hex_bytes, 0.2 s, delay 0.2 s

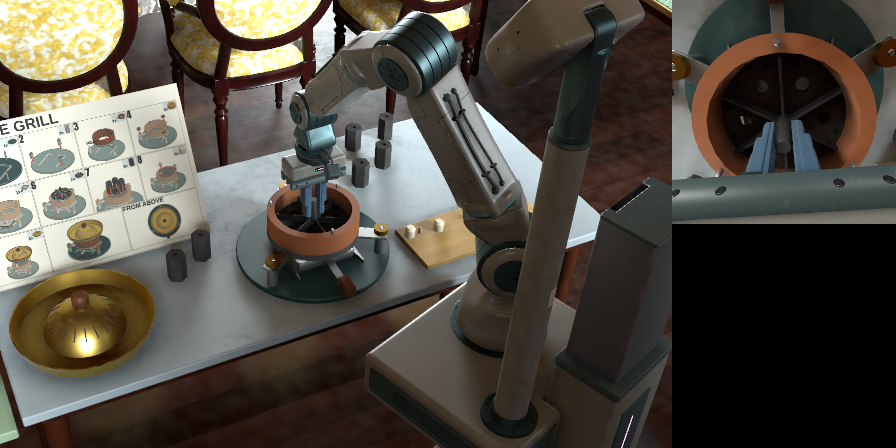R -8 1151 1454, 0 100 0, -88 0 -47, 16. Base. Camera 1259, 2 63 77, 100 -3 0

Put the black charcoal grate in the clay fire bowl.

7FA80B816800800800FFF800800800
